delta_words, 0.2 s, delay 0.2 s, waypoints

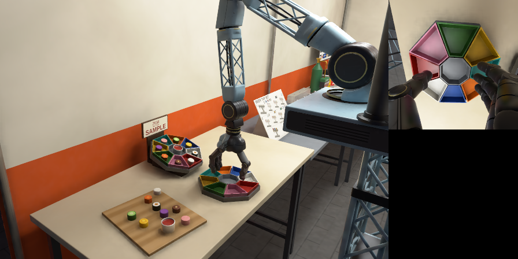R 162 638 1230, -2 100 2, -81 -3 59, 97, tips 0 -62 176, 30 63 178, 0 59 178, -30 67 177. Camera 717, 0 34 94, 100 -1 0

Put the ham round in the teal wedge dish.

R left 17 up 21 near 16 tipaway 0 open 1t500500500i500497500m500500500r500493501
